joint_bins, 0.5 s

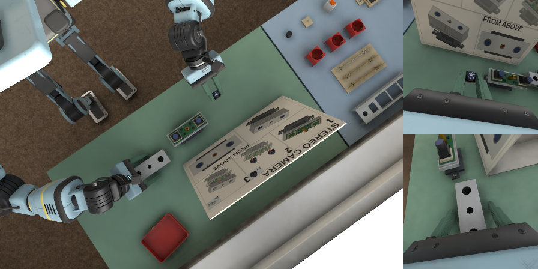R joints 90 16 -59 84 -104 69 -31, 569 47 23, 7 65 -76, 100 -10 0, 76. L joints 77 77 -44 128 53 -64 -134, 535 358 113, 69 -7 -72, -10 -100 0, 23. Torso joints 330. Base. Camera 650 206 992, -5 4 -100, 65 76 0

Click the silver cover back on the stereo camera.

129 127 127 126 128 128 128 175 128 128 128 128 128 128 128 0 128 128 128 128
